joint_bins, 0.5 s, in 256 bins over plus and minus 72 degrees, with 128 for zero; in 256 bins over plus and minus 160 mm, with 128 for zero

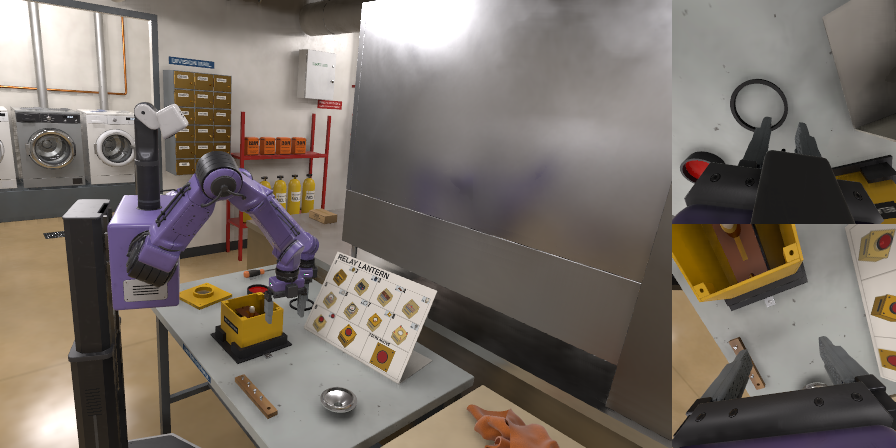R joints 153 16 17 121 -21 -47 127, 426 -188 171, 0 1 -100, 98 20 0, 93. L joints 115 9 27 77 -24 -57 39, 576 147 65, 0 0 -100, -16 -99 0, 36. Torso joints 743. Base. Camera 148 -1345 809, 33 90 -28, 95 -32 8

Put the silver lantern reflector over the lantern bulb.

112 154 118 105 110 119 82 253 128 128 128 128 128 128 128 98 128 128 128 128
